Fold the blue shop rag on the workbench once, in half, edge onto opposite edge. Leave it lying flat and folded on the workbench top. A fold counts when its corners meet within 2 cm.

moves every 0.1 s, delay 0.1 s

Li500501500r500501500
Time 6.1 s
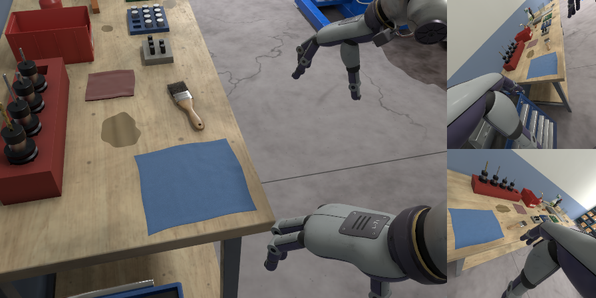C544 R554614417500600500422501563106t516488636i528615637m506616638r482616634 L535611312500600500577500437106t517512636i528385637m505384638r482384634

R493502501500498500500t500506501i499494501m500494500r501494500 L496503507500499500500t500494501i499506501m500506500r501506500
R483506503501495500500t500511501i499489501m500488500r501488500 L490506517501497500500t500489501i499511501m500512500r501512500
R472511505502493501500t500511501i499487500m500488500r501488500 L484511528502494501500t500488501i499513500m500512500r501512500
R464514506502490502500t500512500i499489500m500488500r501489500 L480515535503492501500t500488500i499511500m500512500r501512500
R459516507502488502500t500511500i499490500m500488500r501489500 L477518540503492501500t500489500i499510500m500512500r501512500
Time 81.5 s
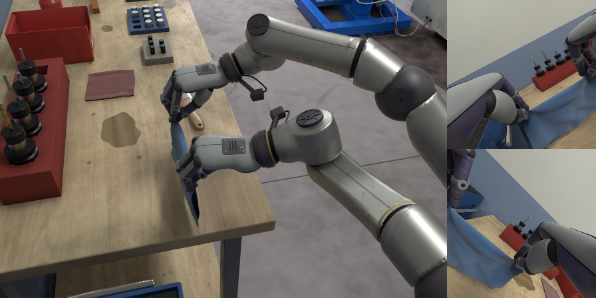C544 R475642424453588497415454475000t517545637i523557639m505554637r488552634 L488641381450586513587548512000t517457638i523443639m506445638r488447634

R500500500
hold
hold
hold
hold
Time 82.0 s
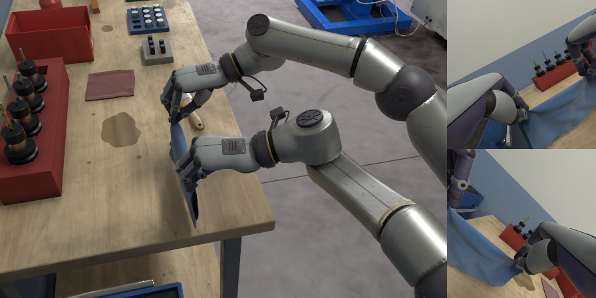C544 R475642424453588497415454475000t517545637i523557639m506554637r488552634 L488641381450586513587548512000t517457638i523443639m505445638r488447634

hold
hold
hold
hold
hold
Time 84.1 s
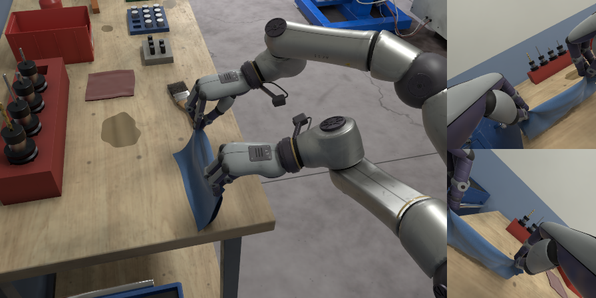C544 R491652429456590496413457475000t517545637i523557639m506554637r488552634 L503651385453587513588546513000t517457638i523443639m506445638r488447634

R525520507500500498500 L525519507500500499500
R523521507499500498500 L524521507500500498500
R522523507499499498500 L522522507
R520522506 L519521506500500499500
R517519505499499498500 L517520504500500499500
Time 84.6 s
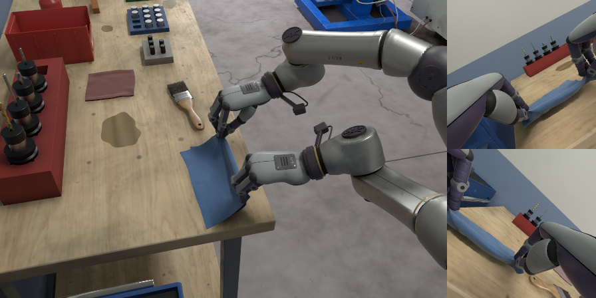C544 R504663432459591495412459475000t517545637i523557639m506554637r488552634 L516662390455588513589544513000t517457638i523443639m505445638r488447634

R513515504 L513515503
R509511503500500498500 L509510503500500499500
R505506501 L505506502
R503503501 L503503501500500499500
hold
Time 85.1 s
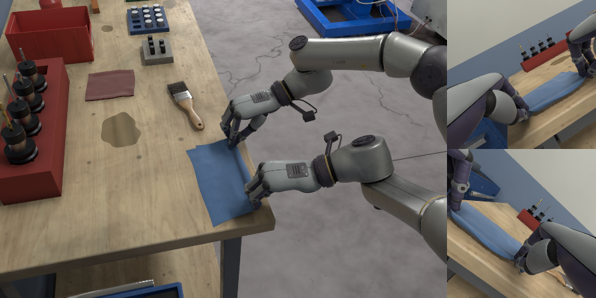C544 R509670434461592494412461474000t517545637i523557639m505554637r488552634 L522668391456589513590542513000t517457638i523443639m506445638r488447634

L500500500
hold
hold
R500493500501500499500 L500494500500501498500
R500485500502500497500 L500486500500501496500
R501476500502500496500 L501476500501501496500
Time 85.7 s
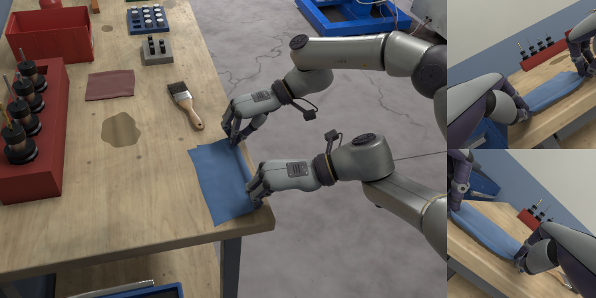C544 R509667434463593496411463474000t517545637i523557639m505554637r488552634 L522666391459590513591539513000t517457638i523443639m506445638r488447634

R501470500502501496500 L501471501501501496500
R502466500502501496500 L502466501501501495500
R502466500503500496500 L502466501500501495500
R502469501503500496500 L503468501500502496500
R502472501502501496500 L503473501500502496500
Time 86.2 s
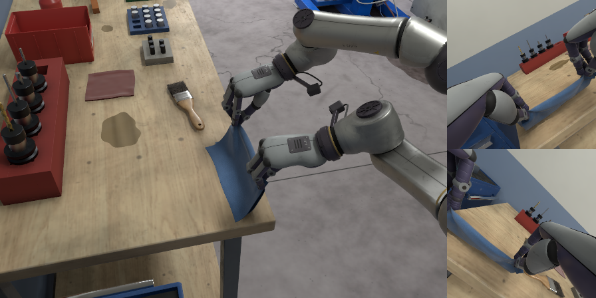C544 R511649435471596501408472473000t517545637i523557639m506554637r488552634 L523647392468594516595531510000t517457638i523443639m506445638r488447634

R502479501502501496500 L502478501501501496500
R502485500502500496500 L501485501501500496500
R501491500502500496500 L500491501500501496500
R500495500502500496500 L500495500500501496500
R500498500 L500498500501501497500
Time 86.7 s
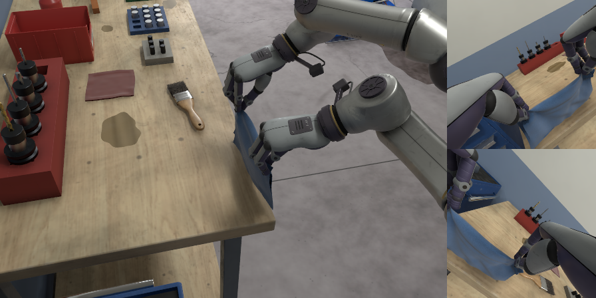C544 R512642435478597504406480472000t517545637i523557639m505554637r488552634 L524641392476596517597523509000t517457638i523443639m505445638r488447634

R500499500501500499500
L500500500500500500500
hold
hold
hold
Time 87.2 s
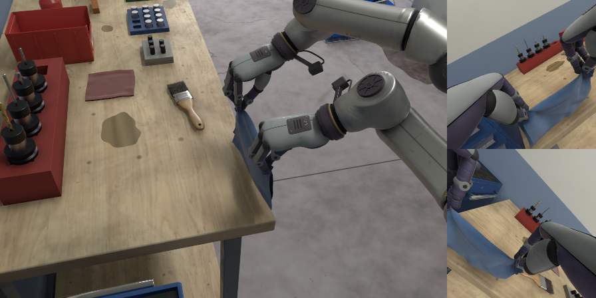C544 R512642435479598505406481472000t517545637i523557639m506554637r488552634 L524641392476596517597522509000t517457638i523443639m505445638r488447634

hold
hold
hold
hold
hold
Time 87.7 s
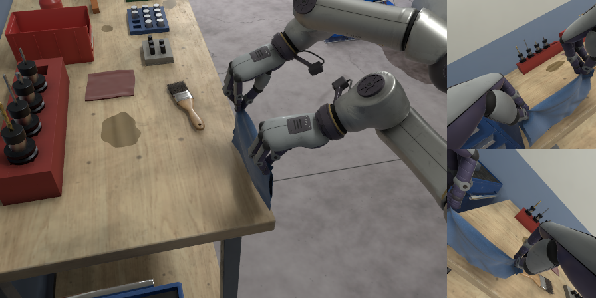C544 R512642435478598505406481472000t517545637i523557639m506554637r488552634 L524641392476596517597522509000t517457638i523443639m505445638r488447634

hold
hold
hold
hold
hold
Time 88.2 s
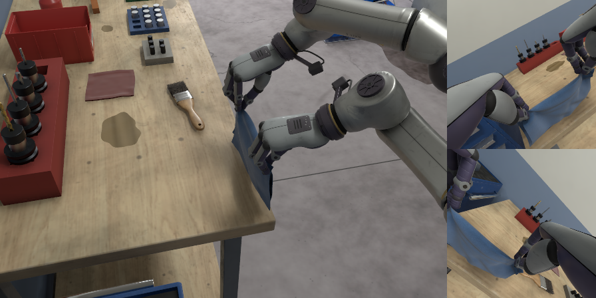C544 R512642435478598505406481472000t517545637i523557639m505554637r488552634 L524641392476596517597522509000t517457638i523443639m505445638r488447634

hold
hold
hold
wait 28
R499503500 L499503500
R497506499 L498506499
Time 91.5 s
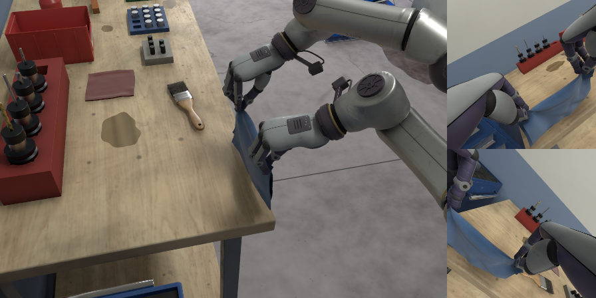C544 R512643435478598505406481472000t517545637i523557639m505554637r488552634 L524642392476596517597522509000t517457638i523443639m505445638r488447634

R495508498 L495507498
R493507497 L493506498
R491506497 L491506498
R490505498 L490505497
R490505498 L490505497
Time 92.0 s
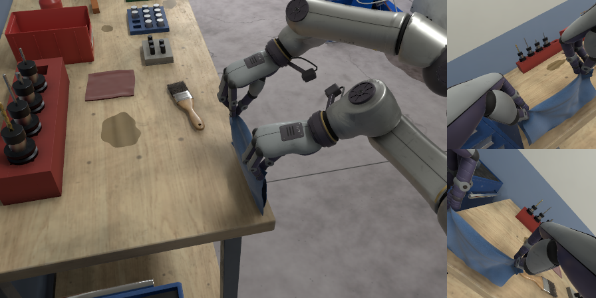C544 R508646434479598505406481472000t517545637i523557639m505554637r488552634 L520645391476596517597523509000t517457638i523443639m505445638r488447634

R492506498 L491506497
R493507498 L493507498
R494508498 L494507498
R492509498 L493509498
R490509497 L490510497
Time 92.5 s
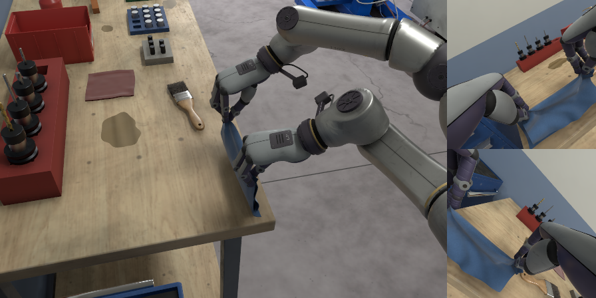C544 R503651432479598505406481472000t517545637i523557639m505554637r488552634 L515650389476596517597523509000t517457638i523443639m506445638r488447634

R490509497 L490510497
R492508498 L492508498
R496505499
hold
hold
